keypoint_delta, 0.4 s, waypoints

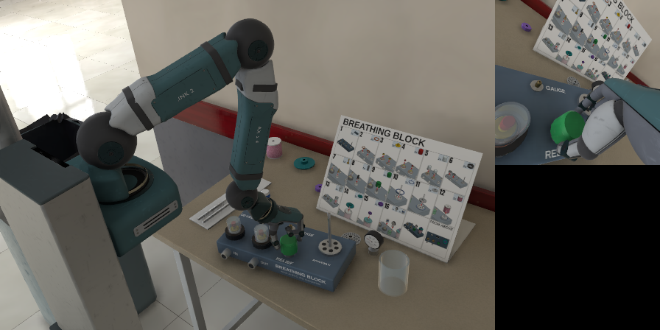R 6 899 1001, 0 100 0, 93 0 37, 33, tips 14 12 125, 15 77 126, 6 44 69. Base. Camera 996, -6 54 84, 99 12 0

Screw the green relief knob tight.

R500500500515500506485500494t482513500i518489499m500500499
